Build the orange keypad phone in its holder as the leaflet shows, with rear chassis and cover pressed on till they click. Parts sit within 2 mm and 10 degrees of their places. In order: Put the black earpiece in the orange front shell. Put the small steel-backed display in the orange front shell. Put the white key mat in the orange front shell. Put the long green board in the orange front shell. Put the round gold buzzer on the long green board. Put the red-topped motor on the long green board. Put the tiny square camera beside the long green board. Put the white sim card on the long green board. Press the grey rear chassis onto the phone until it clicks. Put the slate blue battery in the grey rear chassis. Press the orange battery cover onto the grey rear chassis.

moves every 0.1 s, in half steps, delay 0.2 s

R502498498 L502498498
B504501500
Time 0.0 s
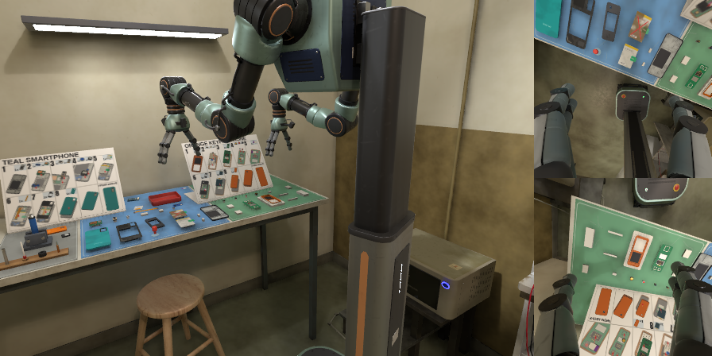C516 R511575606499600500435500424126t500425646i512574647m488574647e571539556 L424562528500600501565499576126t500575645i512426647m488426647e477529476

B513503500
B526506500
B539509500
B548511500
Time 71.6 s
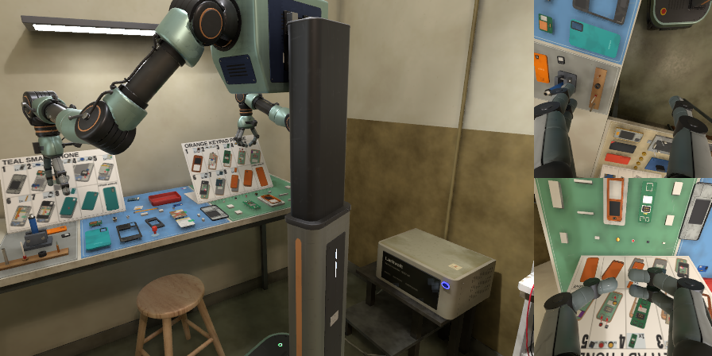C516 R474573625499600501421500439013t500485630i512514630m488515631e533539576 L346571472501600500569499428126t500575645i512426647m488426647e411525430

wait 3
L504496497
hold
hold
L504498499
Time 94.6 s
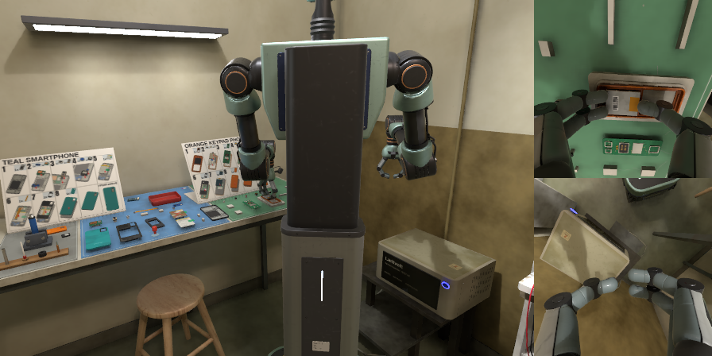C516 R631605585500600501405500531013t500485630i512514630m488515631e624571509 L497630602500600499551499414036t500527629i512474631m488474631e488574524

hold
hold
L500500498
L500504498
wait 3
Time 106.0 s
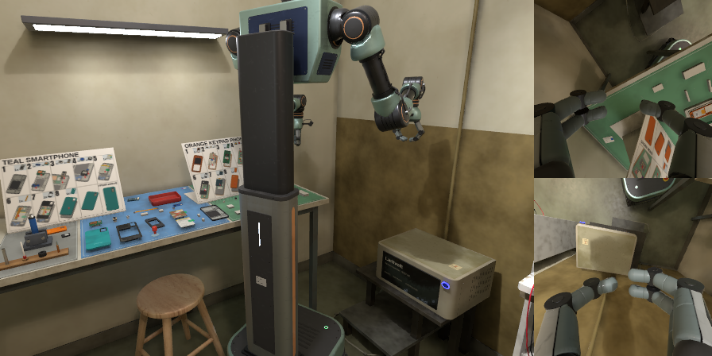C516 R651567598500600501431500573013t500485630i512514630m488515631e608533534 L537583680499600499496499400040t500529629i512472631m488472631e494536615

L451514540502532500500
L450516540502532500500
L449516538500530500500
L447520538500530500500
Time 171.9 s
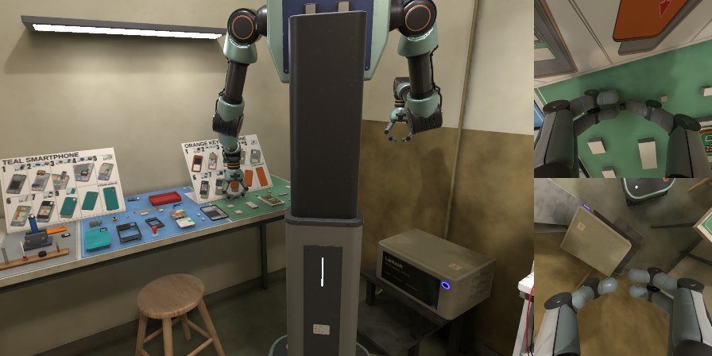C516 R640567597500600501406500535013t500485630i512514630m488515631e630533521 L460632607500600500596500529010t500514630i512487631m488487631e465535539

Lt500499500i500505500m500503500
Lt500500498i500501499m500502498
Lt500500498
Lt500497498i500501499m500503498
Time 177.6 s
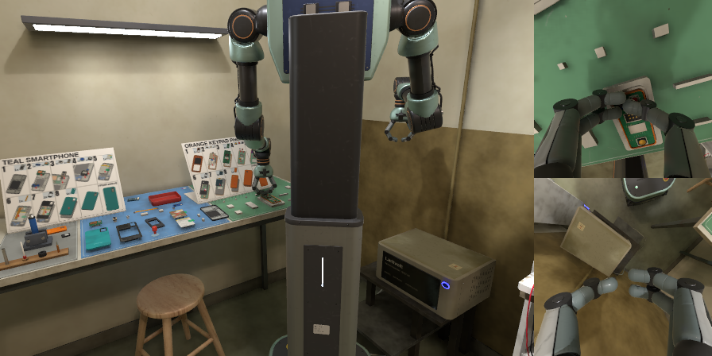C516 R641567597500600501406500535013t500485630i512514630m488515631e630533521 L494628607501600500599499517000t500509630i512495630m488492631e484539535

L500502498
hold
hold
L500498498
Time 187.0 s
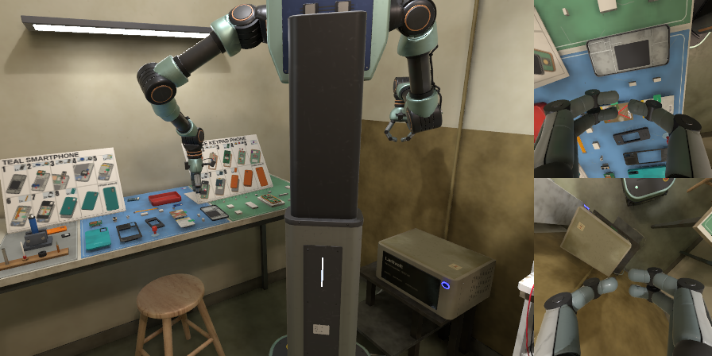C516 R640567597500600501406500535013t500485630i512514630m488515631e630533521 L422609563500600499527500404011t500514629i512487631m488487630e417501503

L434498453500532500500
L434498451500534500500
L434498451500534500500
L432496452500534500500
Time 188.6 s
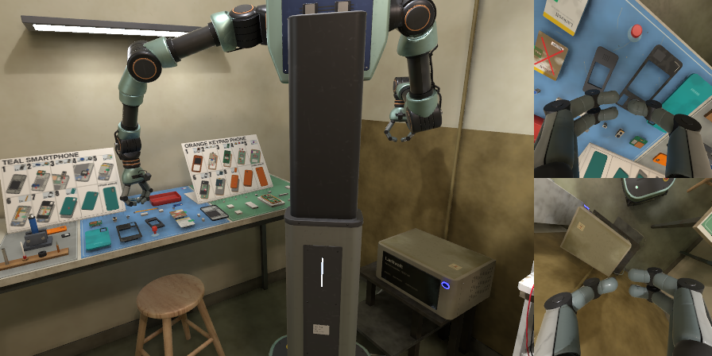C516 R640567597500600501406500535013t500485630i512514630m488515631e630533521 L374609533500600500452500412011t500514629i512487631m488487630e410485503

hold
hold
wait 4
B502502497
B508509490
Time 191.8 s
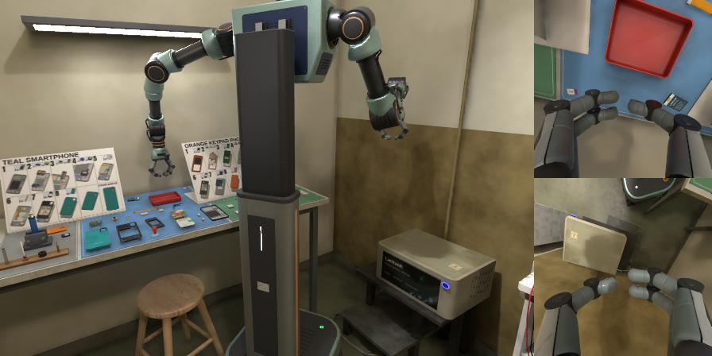C516 R639567610500600501422500562013t500485630i512514630m488515631e606533541 L366609632499600500427499432011t500514629i512487631m488487630e391484593

R500534498e500536500 L502534498e500534500
R501542496e502546500 L502540498e499538504
R502534498e502540502 L502532498e499532504
R502520498 L502518498
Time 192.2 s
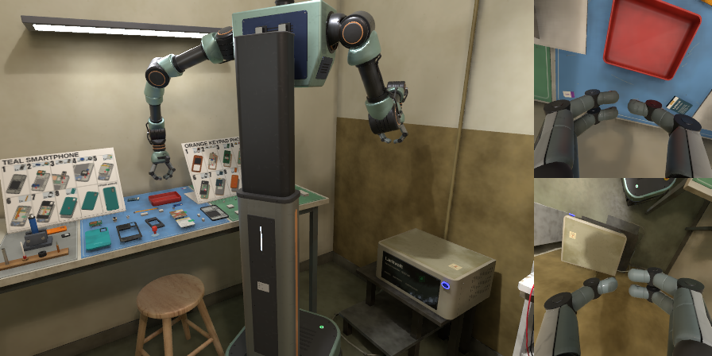C516 R638572611500600501422500562013t500485630i512514630m488515631e605537541 L366614632499600500427499432011t500514629i512487631m488487630e391488592

hold
L499498496
hold
hold
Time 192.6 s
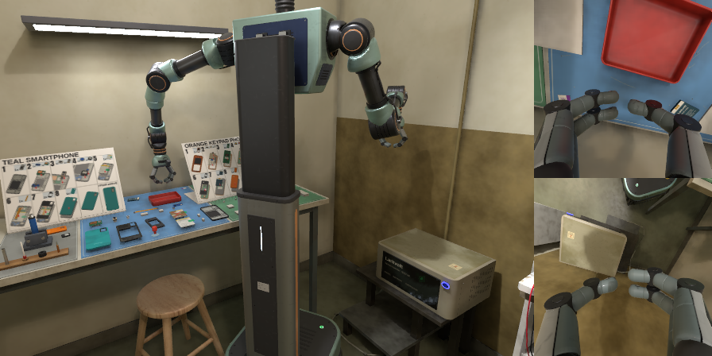C516 R639576611500600501422500562013t500485630i512514630m488515631e606542542 L366617632499600500427499432011t500514629i512487631m488487630e391493593

L507502509t500502500i500498500m500498501
L514504522t500508500i500492500m500492501
L520508537
L525508545m500494500
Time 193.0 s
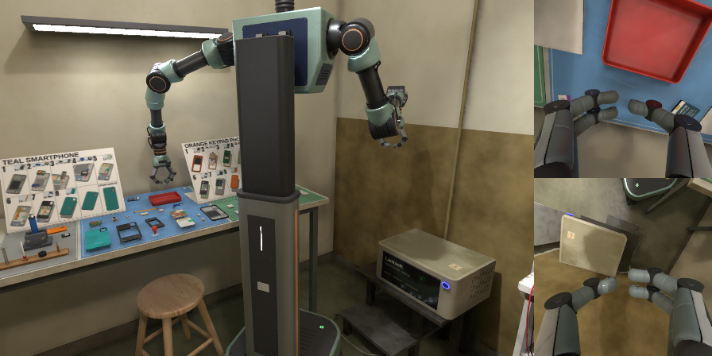C516 R638576611500600501422500562013t500485630i512514630m488515631e605542542 L366618633499600500427499432012t500515630i512486631m488486630e391494592

L530512548
L531514546500502500500
L533516543
L535516541
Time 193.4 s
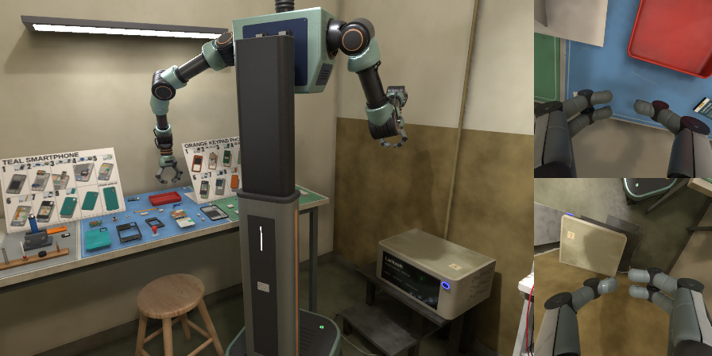C516 R638576611500600501422500562013t500485630i512514630m488515631e605542542 L371620642500600500427499432026t500522629i512479631m488479631e394501593

L537520541
L534522539
L531520534
L527516528
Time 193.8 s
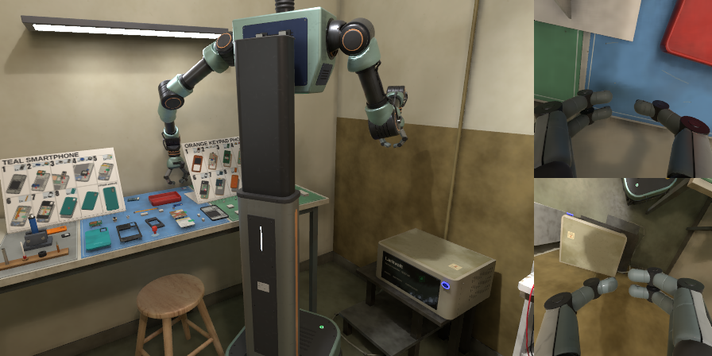C516 R638576611500600501422500562013t500485630i512514630m488515631e605542541 L377624651500600500426499432027t500523629i512479631m488479631e400511596

L520512523
L515508516
L509504509
hold
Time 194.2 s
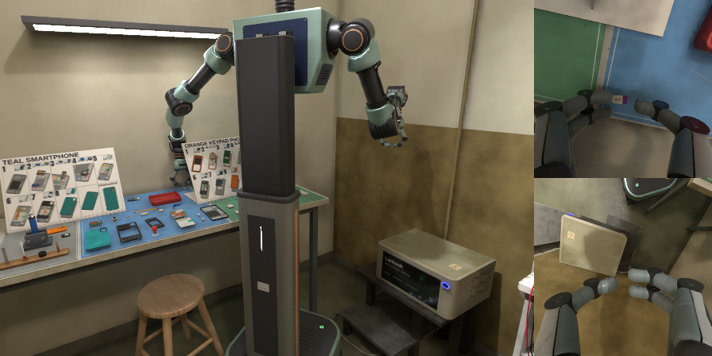C516 R639576611500600501422500562013t500485630i512514630m488515631e605542541 L383628658500600500426500432027t500523629i512479631m488479631e406518599

hold
hold
hold
L498502498
L498506498
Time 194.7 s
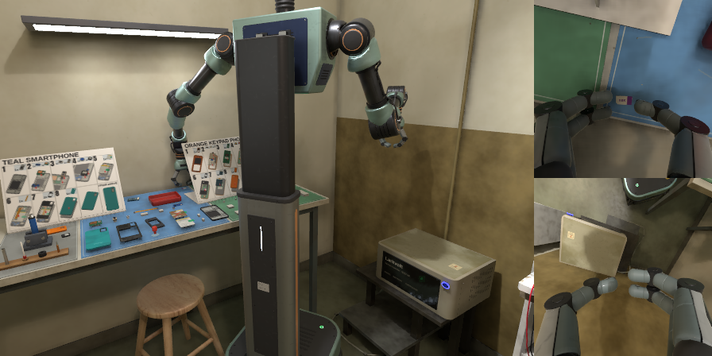C516 R638576611500600501422500562013t500485630i512514630m488515631e605542541 L384629659500600500426499432027t500523629i512479631m488479631e407519600

L500508498
L500508498
L499508496
L500508498500498500500
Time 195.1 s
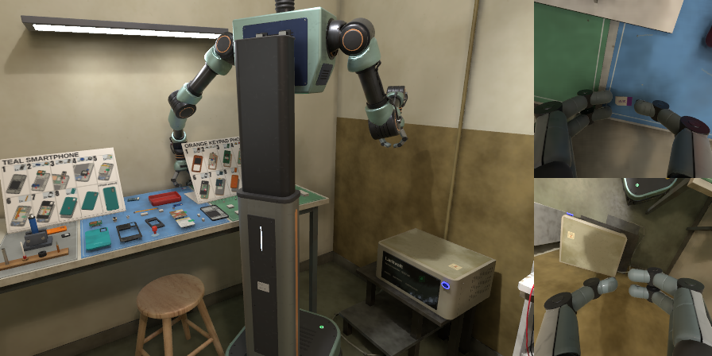C516 R639576611500600501422500562013t500485630i512514630m488515631e605542541 L383630659500600500426500432027t500523629i512479631m488479631e409521601

L498510498
L500510498
hold
L500500498
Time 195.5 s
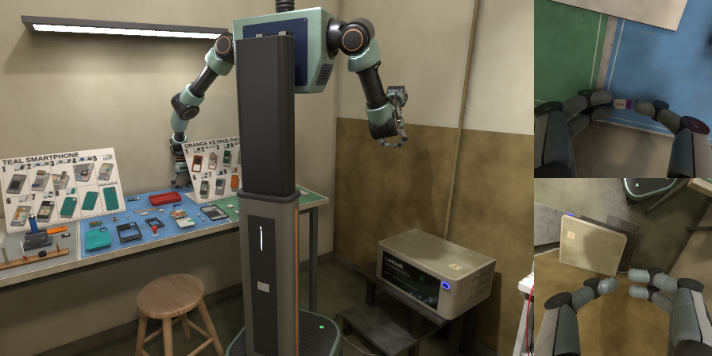C516 R638576611500600501422500562013t500485630i512514630m488515631e605542541 L383633659500600499427499432027t500523629i512479631m488479631e411523603

L500498498
hold
hold
hold
L502500498
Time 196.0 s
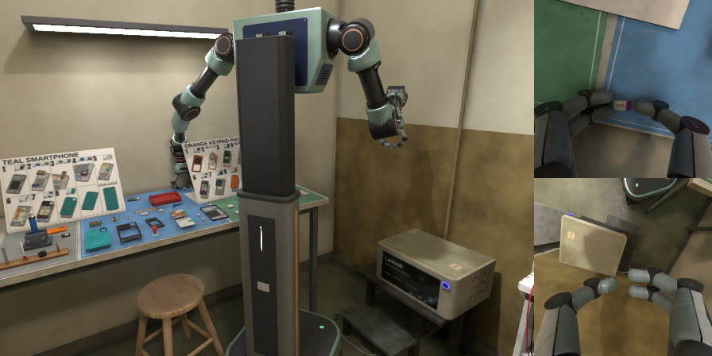C516 R638576611500600501422500562013t500485630i512514630m488515631e605542541 L383634659500600500427499432027t500523629i512479631m488479631e412523604

L501502496
hold
L501500496
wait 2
Li500499500
hold
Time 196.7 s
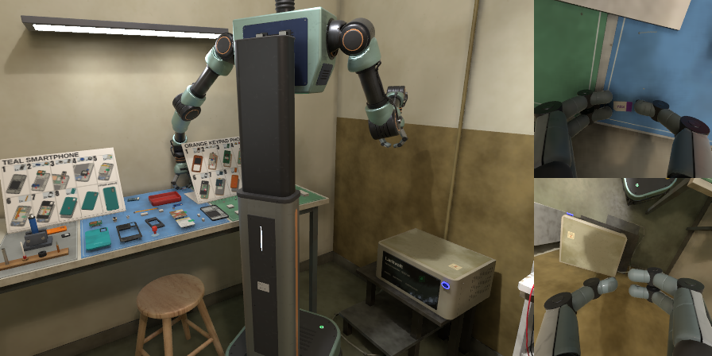C516 R639576611500600501422500562013t500485630i512514630m488515631e605542541 L383634659500600500427499432026t500523629i512479630m488479630e413524604

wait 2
Lt500495500i500504500m500504500
Lm500505500
Li500505500
Lt500497500i500505500m500505500
Lt500502500i500505500m500500501
Li500505500
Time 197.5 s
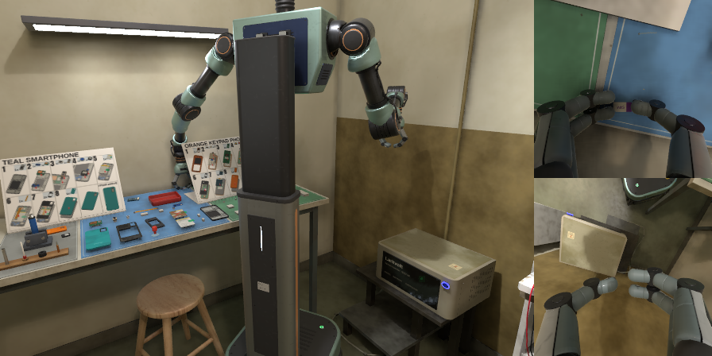C516 R639576611500600501422500562013t500485630i512514630m488515631e605542541 L383634659500600500427499432019t500519629i512482630m488482630e413524604

Li500505500
Li500505500
Li500505500m500499500
Li500505500
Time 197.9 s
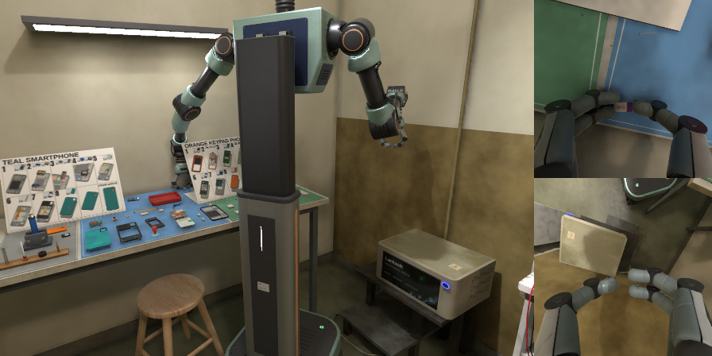C516 R639576611500600501422500562013t500485630i512514630m488515631e605542541 L383634659500600500427500432017t500520629i512489630m488483631e413524604

Li500505500
Lt500498500i500499500m500501500
L500494498t500495499i500500499m500503499
L500488498i500500499
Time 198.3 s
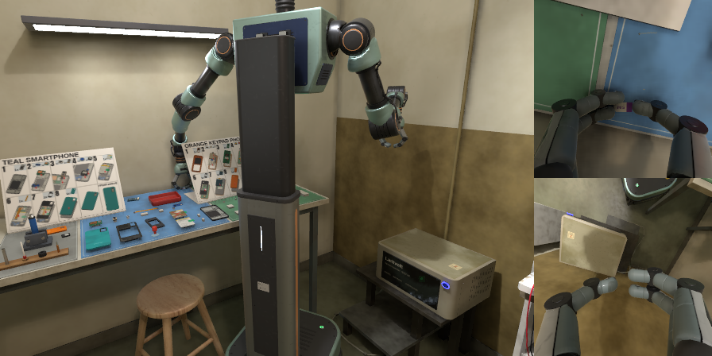C516 R639576611500600501422500562013t500485630i512514630m488515631e605542541 L383634659500600500427499432015t500520629i512493630m488482630e413524604

L498484498t500496499i500502499m500503499
L498484498m500504499
L500484498
L500484500m500505498
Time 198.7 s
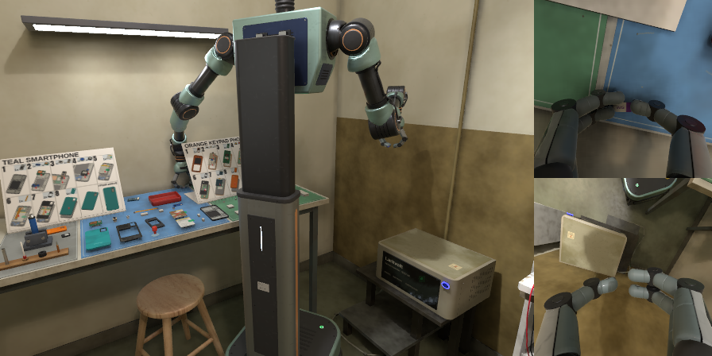C516 R638576611500600501422500562013t500485630i512514630m488515631e605542541 L383632659499600499427499432013t500518629i512494629m488482631e411523602

Lt500496499i500501500m500506498
hold
hold
hold
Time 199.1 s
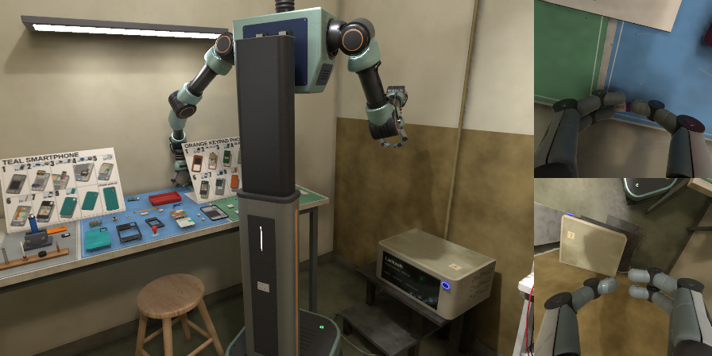C516 R639576611500600501422500562013t500485630i512514630m488515631e605542541 L383630659500600499427499432012t500517630i512495629m488482631e409521601

L495490491
L487480482
L477470467
L473466458
L471466454
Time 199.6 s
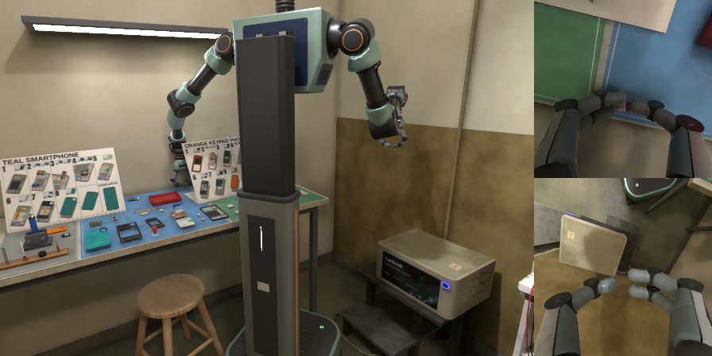C516 R639576611500600501422500562013t500485630i512514630m488515631e605542541 L382629658500600499427499432012t500517630i512495629m488482632e407519600

L471468456500502500500
L473470454
L475472453
L474476449
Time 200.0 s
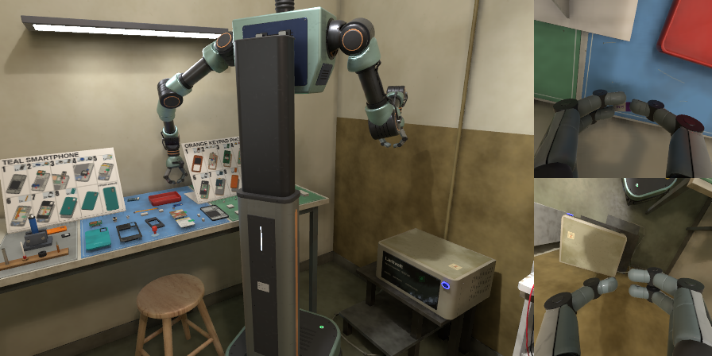C516 R638576610500600501422500562013t500485630i512514630m488515631e605542541 L376622649499600500427499432011t500517630i512496629m488482632e398508595

L474480449
L477484453
L480488461
L485490468
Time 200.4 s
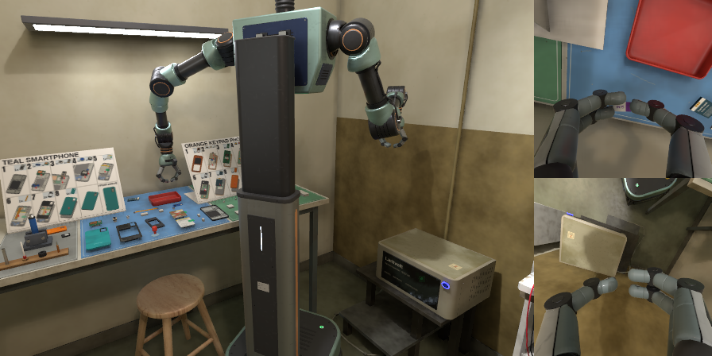C516 R639576611500600501422500562013t500485630i512514630m488515631e605542542 L371618641499600499426499432011t500517630i512496629m488482632e392496594

L488492477
L494494485
hold
hold
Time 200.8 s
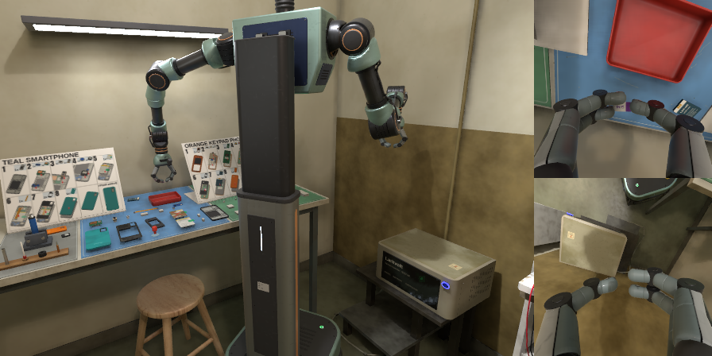C516 R638576611500600501422500562013t500485630i512514630m488515631e605542542 L367616633499600499426499432011t500517630i512496629m488482632e391491594

hold
B498498502
B492490510
B484479520
B476467531
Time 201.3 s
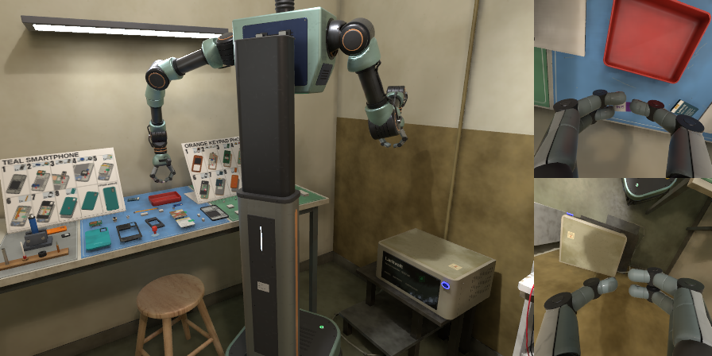C516 R638576611500600501422500562013t500485630i512514630m488515631e606542541 L367616632499600499426499432011t500517630i512496629m488482632e391491594

B470458539
B466451545
B462447550
B462446551
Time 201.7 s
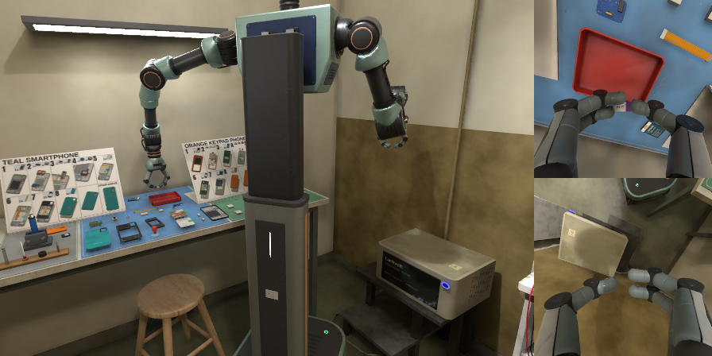C516 R639576608501600501417500556013t500485630i512514630m488515631e612542535 L366617608500600499432499427011t500517630i512496629m488482632e393490572

B464449549
L500500502 B468454544
B472461537
B479471528
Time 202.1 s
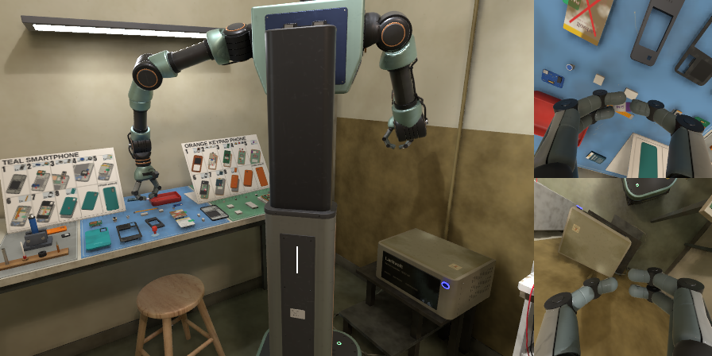C516 R641576601500600501410500544013t500485630i512514630m488515631e624542527 L371616563500600499443499418011t500517630i512496629m488482632e402491531

B487482517
hold
hold
hold
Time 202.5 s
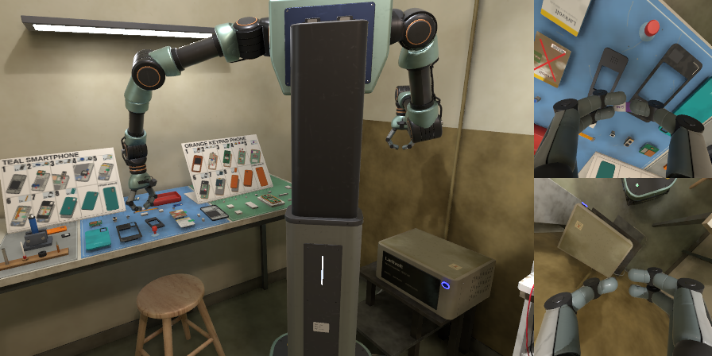C516 R643576597500600501407499536013t500485630i512514630m488515631e631542523 L377616537499600500450499413011t500517630i512496629m488482632e411491508

hold
hold
hold
hold
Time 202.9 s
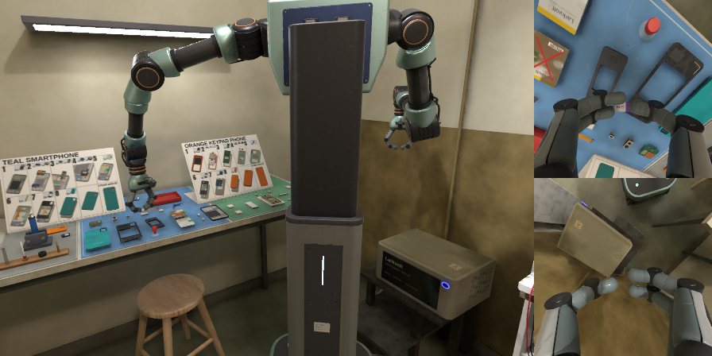C516 R642576599500600501407500536013t500485630i512514630m488515631e631542523 L376617538500600499450499413011t500517630i512496629m488482632e411491508

hold
hold
hold
L517496507500502500500
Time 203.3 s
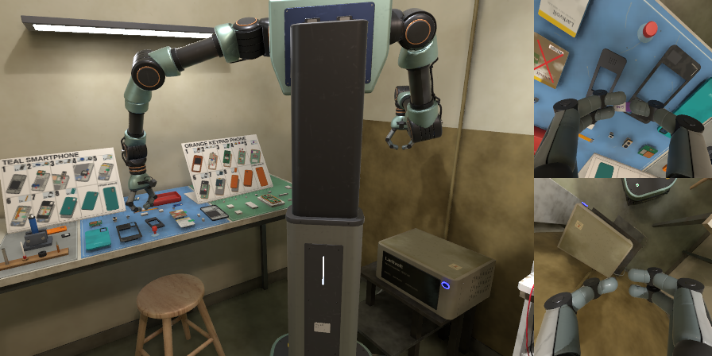C516 R643576598500600501407500536013t500485630i512514630m488515631e632542522 L377616537499600499450499413011t500517630i512496629m488482632e411491508

L541492516500506500500
L563490527500508500500
L576494537500510500500
L582496546500510500500
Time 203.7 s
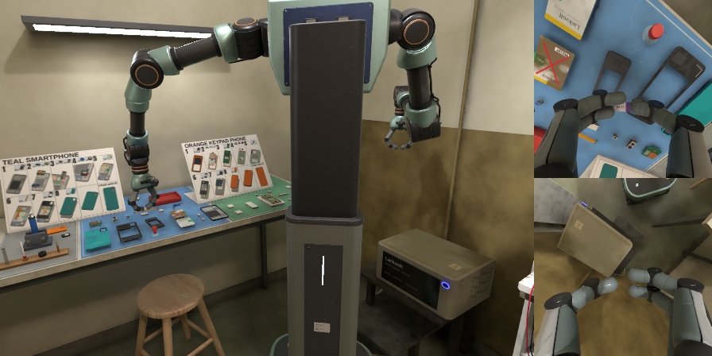C516 R642576598500600501407500536013t500485630i512514630m488515631e632542522 L380616539500600499449499414011t500517630i512496629m488482632e410488510

L583494550500512500500
L582492548500512500500t500497498m500507496
L577492543500510500500
L581494542502510500500
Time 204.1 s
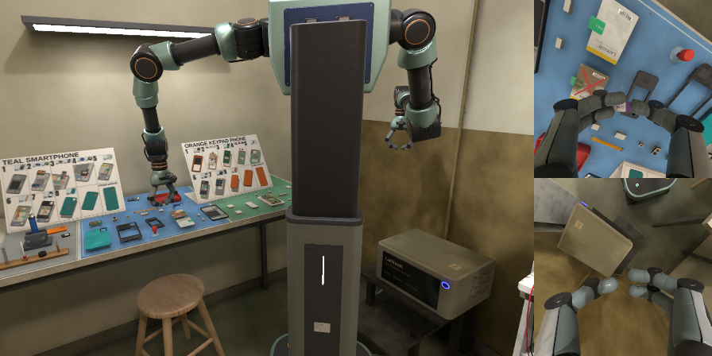C516 R642576598500600501407500536013t500485630i512514630m488515631e632542522 L396615548499600499442499418011t500517630i512496629m488482632e409484516

L587494541502510500500
L585496542500512500500
L581498542500512500500
L582500544500512498500
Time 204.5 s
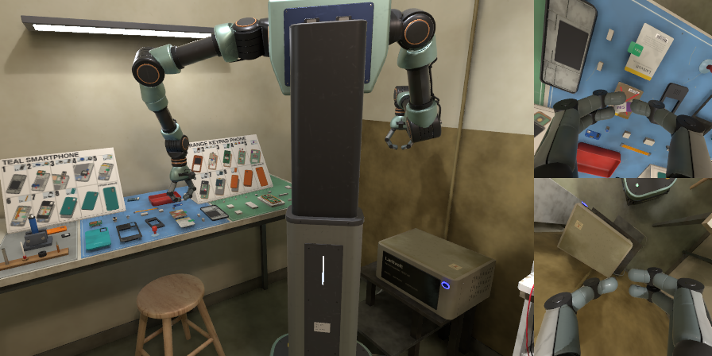C516 R642576598500600501407500536013t500485630i512514630m488515631e632542522 L410614557499600499437499422012t500518630i512496629m488483631e410489514

L581500540500510500500
L585498540500510500500
L589498539502510500500
L587500541502510500500
